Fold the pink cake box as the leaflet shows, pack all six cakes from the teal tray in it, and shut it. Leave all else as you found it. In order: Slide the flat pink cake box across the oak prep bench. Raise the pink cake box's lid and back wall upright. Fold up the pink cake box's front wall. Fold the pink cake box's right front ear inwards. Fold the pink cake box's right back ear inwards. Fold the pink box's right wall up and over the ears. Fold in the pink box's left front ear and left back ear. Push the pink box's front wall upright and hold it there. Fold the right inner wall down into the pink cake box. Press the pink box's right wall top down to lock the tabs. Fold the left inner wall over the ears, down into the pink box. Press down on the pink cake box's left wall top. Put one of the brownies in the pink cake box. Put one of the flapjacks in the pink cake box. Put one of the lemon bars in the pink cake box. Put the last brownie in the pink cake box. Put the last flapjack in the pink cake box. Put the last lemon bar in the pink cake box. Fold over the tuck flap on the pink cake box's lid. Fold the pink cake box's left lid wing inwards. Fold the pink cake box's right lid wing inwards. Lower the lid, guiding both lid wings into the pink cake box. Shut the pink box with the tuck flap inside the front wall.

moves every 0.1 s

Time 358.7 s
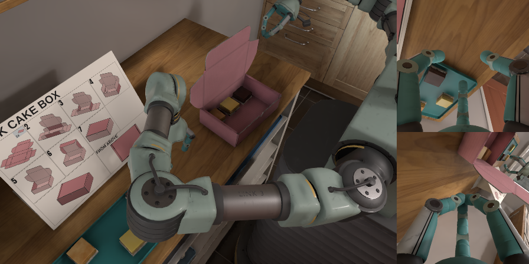C552 R564667496441558445457419460000t500497646i502507647m492504646e661640495 L483680374499600500590500544064t500539647i535480647m465480647e487618303

L467508469500476499500
L467508468500477500500
L467508467500478500500
L466508466500480500500
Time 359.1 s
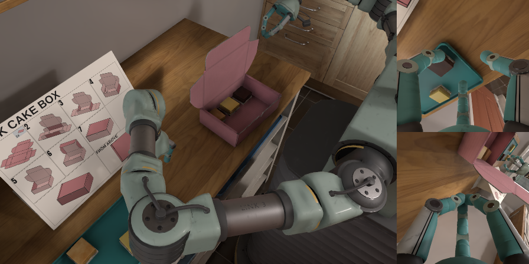C552 R564667496441558445457419460000t500497646i502507647m492504646e661640495 L473683364500600500575500566064t500539647i535480647m465480647e488621295

L466509465500483500500
L470510469500485500500
L477511476500488500500
L487515486500492501500
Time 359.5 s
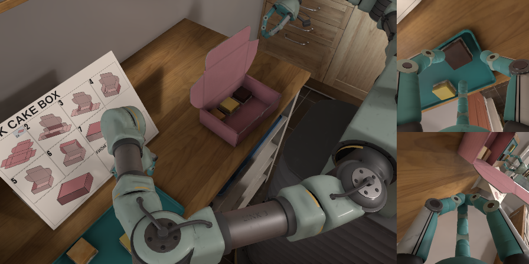C552 R564667496441559445457419460000t500497646i502507647m492504646e661640495 L462687353501600500561499579064t500539647i535480647m465480647e490623289

L494519493
L498516498
hold
L501503499500500500500
